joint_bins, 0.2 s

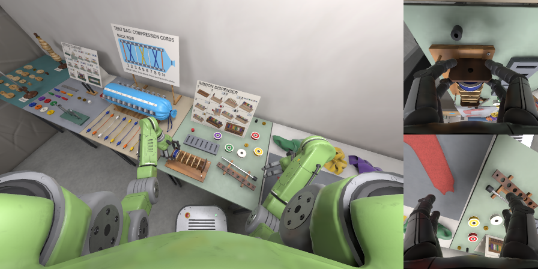R joints 40 -37 63 92 107 163 -23, 304 -385 167, 0 0 -100, 0 100 0, 126, tips 18 -74 147, 18 74 147, -18 74 147, -18 -74 147. L joints 9 -3 36 64 147 138 -80, 461 176 58, -14 -34 -93, 92 -40 0, 52, tips 18 34 147, 18 -34 146, -18 -34 147, -18 34 146. Torso joints 813. Base. Head 0 57. Camera 102 0 826, 54 0 -84, 0 -100 0

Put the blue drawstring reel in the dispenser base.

128 128 128 128 128 128 128 255 128 128 128 128 128 128 128 128 128 128 128 128 128 128 128 128 128 127 128 105 128 128 128 128 128 128 128 128 128 128 128 129 128 128 128 128 128 128
